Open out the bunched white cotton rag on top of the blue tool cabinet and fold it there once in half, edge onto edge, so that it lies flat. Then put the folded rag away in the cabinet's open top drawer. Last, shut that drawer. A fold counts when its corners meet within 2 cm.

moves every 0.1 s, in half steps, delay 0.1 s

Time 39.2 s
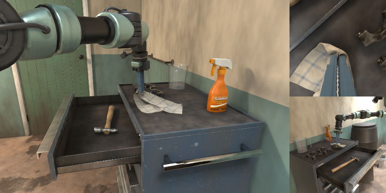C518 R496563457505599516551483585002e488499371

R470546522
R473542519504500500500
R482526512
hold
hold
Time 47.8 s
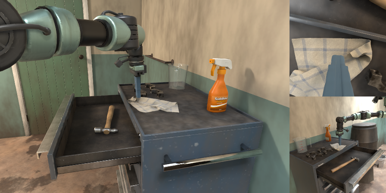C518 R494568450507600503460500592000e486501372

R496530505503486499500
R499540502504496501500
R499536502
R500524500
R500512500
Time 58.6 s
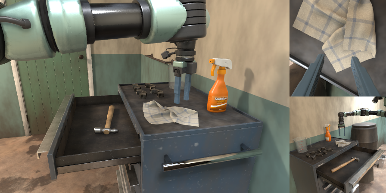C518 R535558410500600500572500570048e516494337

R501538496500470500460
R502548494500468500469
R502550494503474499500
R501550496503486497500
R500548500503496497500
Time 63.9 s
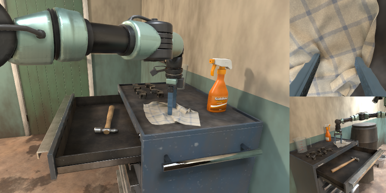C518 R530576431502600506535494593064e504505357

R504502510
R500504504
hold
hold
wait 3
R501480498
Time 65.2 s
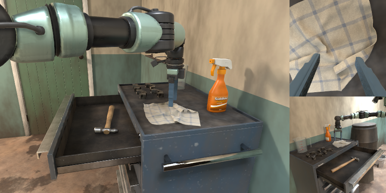C518 R530564428501600504535496593049e508498351

R496474462492500503500
hold
hold
hold
R501506509506512507491
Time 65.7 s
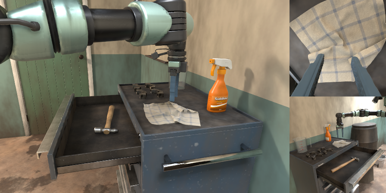C518 R529559421500600500535500594048e510496348

R501510520511524511483
R501512524513528511500
R499514525514526514491
R501512524515526512500
R501512524515526512492
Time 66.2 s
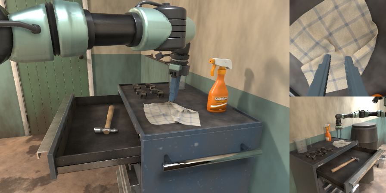C518 R529562427491599512555495583022e511500348

R501512524514526514500
R502512522514526514494
R501514524515526512500
R501514524513526511494
R498518521511524511500
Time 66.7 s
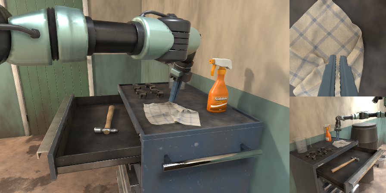C518 R530565433484595526573493568006e512504346

R500524517510520508500
R501532509507510505500
R501536503
R500532500
R500522500
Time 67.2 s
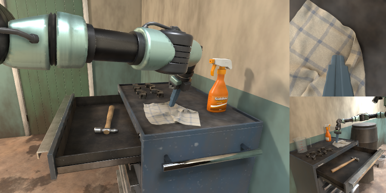C518 R530573436482592535582494556000e513510344

R501512498
R499504497
R491502490
R481502482
R478502480
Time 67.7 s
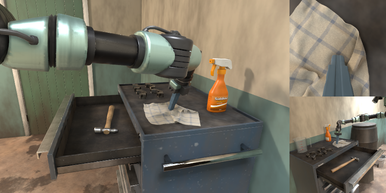C518 R528576435482592535582494556000e514511341

R479502481e512510470
R493502491
R507502503500500500516
R513502511
R515500512500500500532
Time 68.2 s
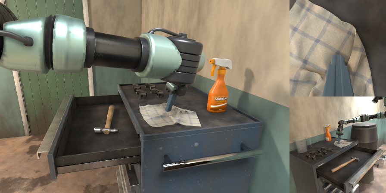C518 R526576432483592536582494556000e515512338

R515502510
R515502510500500500519
R515502510
R515502512500500500518
R516502513
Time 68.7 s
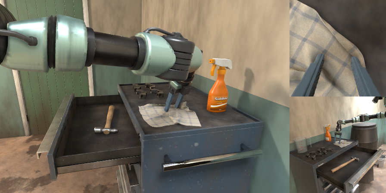C518 R530575435482592536582494556048e513512343

R513502510498500499518
R510502506
R503502503501500498500
hold
hold
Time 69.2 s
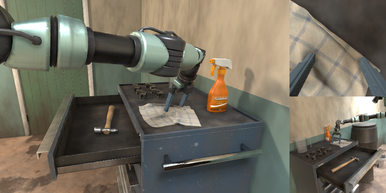C518 R533575437482592535582495556080e510511348

hold
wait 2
R502478494
R501454486498500499490
R495450474494504498491
R484458464487510495476
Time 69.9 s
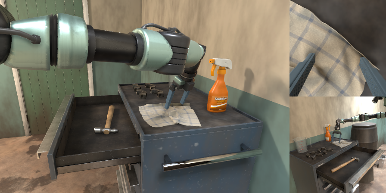C518 R533570436482592535583495556079e512509345

R475470454480516492500
R469478447475518492473
R466482439471518491500
R464484438471520491483
R462486438471520491500
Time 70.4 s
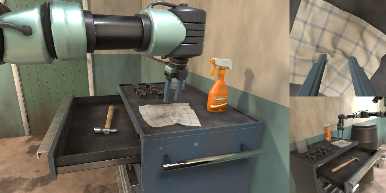C518 R525562421495599515590498543033e517498336

R467486442472518493500
R479490466484510496500
R493496491494504500500
R500500500
R500502500
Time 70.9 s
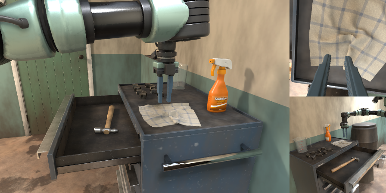C518 R519559411500600500595500532024e517493335

R501506496500500500484
R510526480500508500500
R518548464501518498483
R520554467501516498500
R513552479500510500500
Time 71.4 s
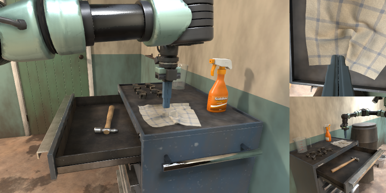C518 R521565407501600500597499526000e519496331

R506544490500506500500
R501534496
R500524500
R499518502
R507510503
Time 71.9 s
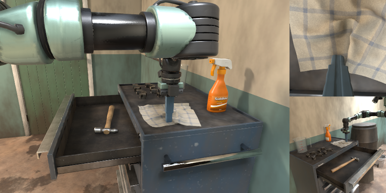C518 R523576404501600500598499521000e520501329

R514504501500500500516
R518504503
R520504504500500500527
R518504503
R516504504500500500519
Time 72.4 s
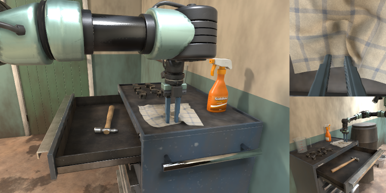C518 R527577404501600500598499521029e519502330

R517504505
R517504505500500500518
R518504503
R518504503500500500519
hold
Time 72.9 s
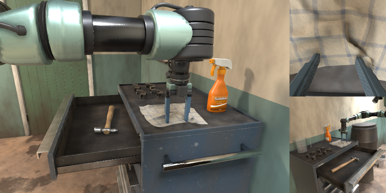C518 R531577405501600501598499521063e519502332

hold
hold
hold
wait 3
R502478501
R499450502
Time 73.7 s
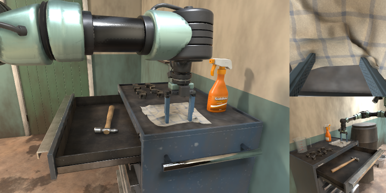C518 R532576406501600500598499521080e519502332

R496432505
R491424505
R489418511
R488422515499500502500
R490452509
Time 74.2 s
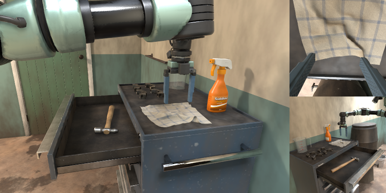C518 R530554408500600501598500521080e517491334

R497484503
hold
hold
hold
hold
R525524501500486500482
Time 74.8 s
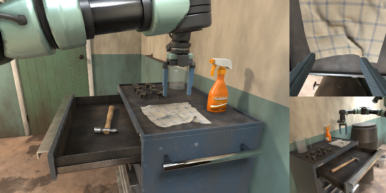C518 R530552409500600500598500521080e517490334

R549548502500474500465
R557556503500470500500
R556556505500470500460
R543554504500476500460
R532554502501482498466
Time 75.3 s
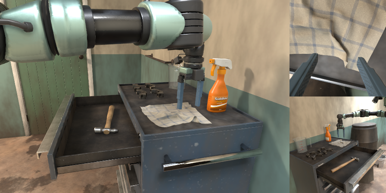C518 R544566409499600500589501545056e515499340

R519550501
R506542500
R499530502
R500522500
R500512500
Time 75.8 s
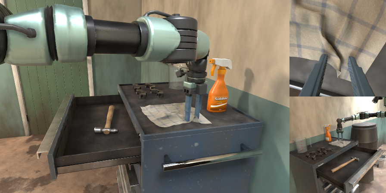C518 R546576409500600500587500548037e515504341

R500506500500500500510
hold
hold
hold
hold
R498506499
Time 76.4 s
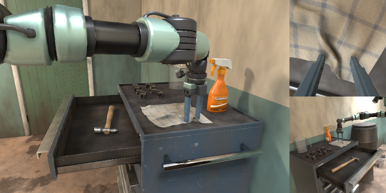C518 R546577410500600500587500548046e514505341

R498506499500500500512
R496506499
R494506498500500500511
R493506495
R493506495500500500511
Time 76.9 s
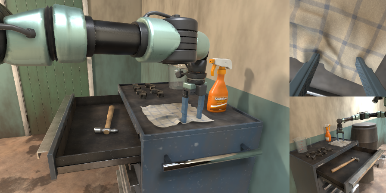C518 R545577409500600500587500549069e515504341

R495506496
R495506496
R495506496
R495506496
hold
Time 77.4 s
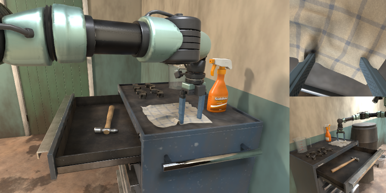C518 R544577408500600501587500549080e516504339

R498506499
hold
hold
R498482499
R496460500
R491446501500504500500
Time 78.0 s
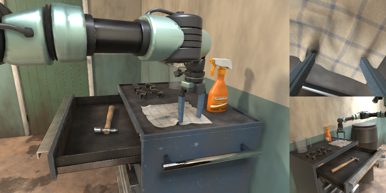C518 R543572408500600500587500549080e516502338

R480442501500510500500
R473442502500518500500
R467442502500524500500
R462442502500528500500
R461444502499528502500
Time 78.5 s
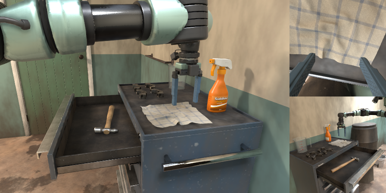C518 R537558409500600501594500535080e517495336

R475466503499518502500
R491490501
hold
hold
R496536488500496500473
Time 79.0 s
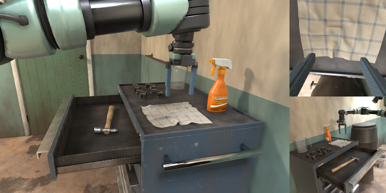C518 R532552409500600500597500524080e516490335

R491570473500494500460
R492578471500496500462
R494574476500496500500
R494564487
R498552495
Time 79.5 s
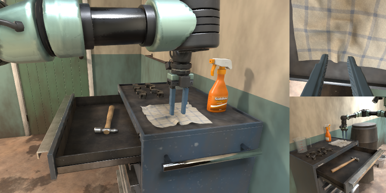C518 R530570403500600500596500528034e519497329

R500538500
R500526500
R500512500
R500506500500500500506
hold
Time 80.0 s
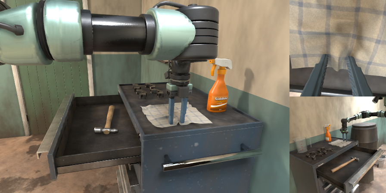C518 R530577403500600501596500528034e520502329

hold
hold
R498506499500500500508
R496506499
R495506496500500500507
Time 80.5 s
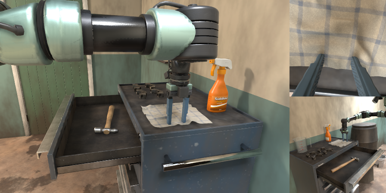C518 R530577403500600501596500528047e520502329

R493506497
R494506498498500499507
R493506497
R493506497
R494506498
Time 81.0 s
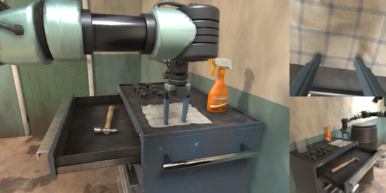C518 R529577403500600500596500528060e520502329

R494506498
hold
hold
hold
R499480502
R499456508
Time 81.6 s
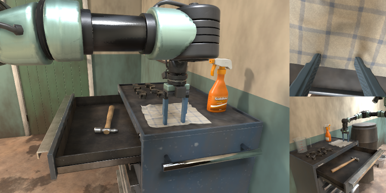C518 R528577402500600500596500528060e520501328

R500448526
R502454544500502500497
R503462563500504500500
R505468575500504500500
R506472578
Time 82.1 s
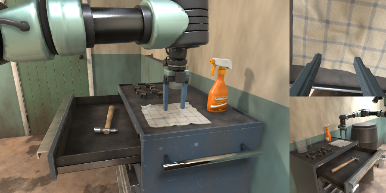C518 R528564414500600500597500526058e514496343

R504476577500502500500
R502482555
R502494522501502498500
hold
hold
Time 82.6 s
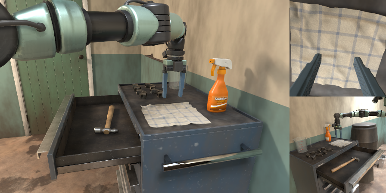C518 R529559428499600499597501524058e504496357

R500504500
R500522496500502500500
R501544487500504500500
R502554484500506500500
R501554486500506500500
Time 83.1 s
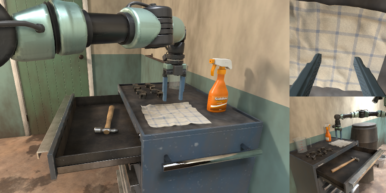C518 R529564426500600500597500523058e506498355

R502544490
R500536494500502500500
R500528496
R501522498
hold
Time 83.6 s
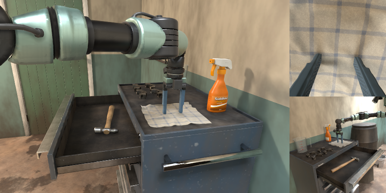C518 R530576424500600500598500520058e508504352

R500506500500500500497
R500506500500500500490
R500506500500500500490
R500506500500500500490
R500506500500500500490
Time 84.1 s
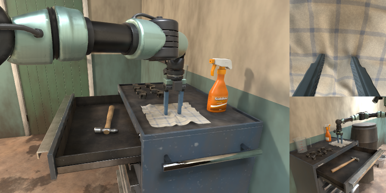C518 R530577424500600500598500520046e508504352

R500506500500500500490
R500506500500500500490
R501506498500500500490
R501506498500500500490
R500506500498500499491
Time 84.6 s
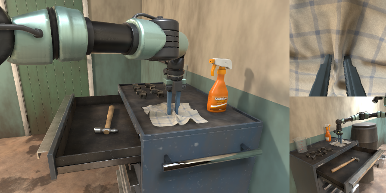C518 R530577424500600501598500519017e508504351

R500506500498500499491
R500506500500500500495
hold
hold
hold
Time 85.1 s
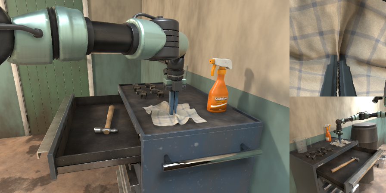C518 R530577424500600501598500519003e508504352

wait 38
R500500500
hold
hold
hold
R500502500500500500516
hold
hold
hold
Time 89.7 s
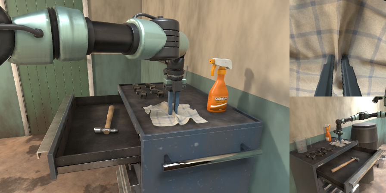C518 R530577424500600500598500519018e508504352

R500502500500500500518
hold
hold
hold
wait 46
R499502502500500500518
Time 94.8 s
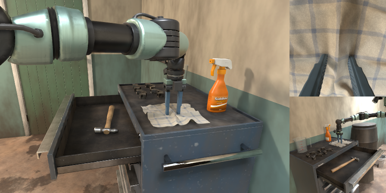C518 R530577424500600500598500519036e508504352

hold
hold
hold
R500502500500500500518
hold
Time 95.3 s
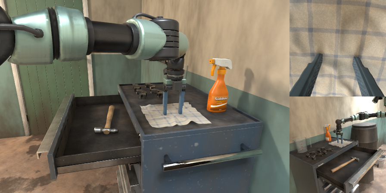C518 R530577424500600500598500519061e508504352

hold
hold
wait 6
R500480500
R503460499500500500497
R513456494
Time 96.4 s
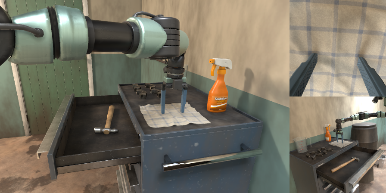C518 R530574424500600500598500519072e508503352

R522462487500500500486
R534468484
R545476479501500498484
R553482474
R561484470503500499483
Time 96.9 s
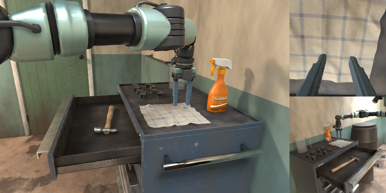C518 R540564418501600501598499519039e511498348

R563486471503500497500
R560490474
R537494482
hold
hold
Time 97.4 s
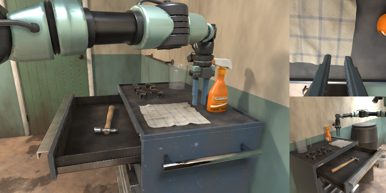C518 R552562413502600503598498519024e511498347

hold
R507520498506500502500
R514540497509500504500
R515548495510500506500
R512546496510500506500
R510536497507500503500
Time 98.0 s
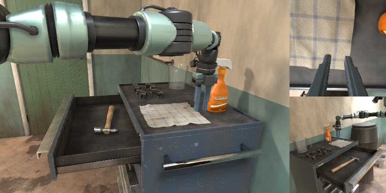C518 R554569412499600508598499519024e513502344

R504528500504500501500
R503522499502500501500
R500518500
R502510501
hold
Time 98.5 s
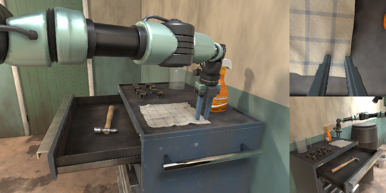C518 R556576412497599512598500519024e514506343

hold
R500506500500500500490
R500506500500500500490
R498506499499500502493
R498506499499500502493
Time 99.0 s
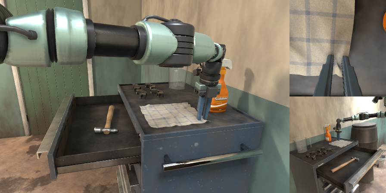C518 R556576412498599512598500519014e513506343

hold
hold
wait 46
R488478497494500489500
R478452496487500478500
R471442493489502474495
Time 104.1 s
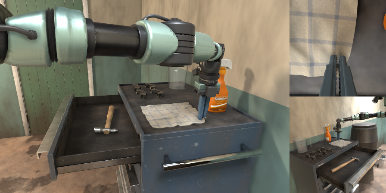C518 R554573412503600509598495520004e516502340

R463448490493502474500
R459456488500502472500
R453462488505500472500
R448472486507500472500
R445484487509500471500
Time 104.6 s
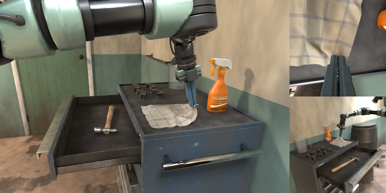C518 R544561409528596507594471518001e518490330

R443496486507500471500
R443502486507500472500
R443510486507500472500
R445514487507500472500
R466508493504500484500
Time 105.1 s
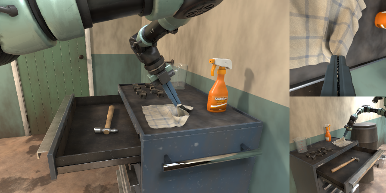C518 R529560405554583514582445516001e517483329

R490502498
hold
hold
hold
hold
